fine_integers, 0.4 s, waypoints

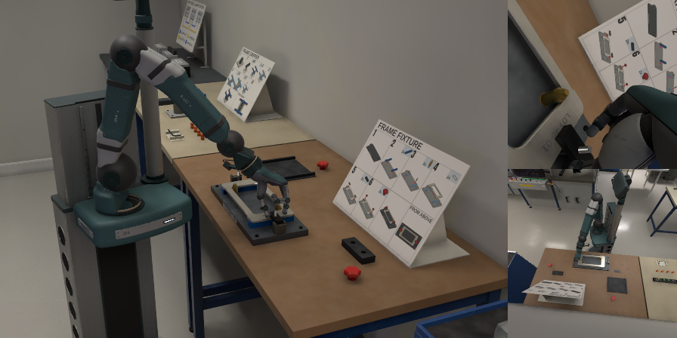R 348 346 72, 32 -9 -94, 26 96 0, 22, tips 15 21 124, 15 72 126, 6 44 74. Base. Camera 1524 -570 807, -75 54 -38, 58 81 0
34808,34572,7232,3722,27759,-626,2158,1530,2137,12428,1543,7236,12573,635,4355,7380,0,0,0

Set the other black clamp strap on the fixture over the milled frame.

34108,39216,9394,6188,28973,-69,2184,1537,2149,12429,1540,7221,12569,634,4350,7437,17,0,3
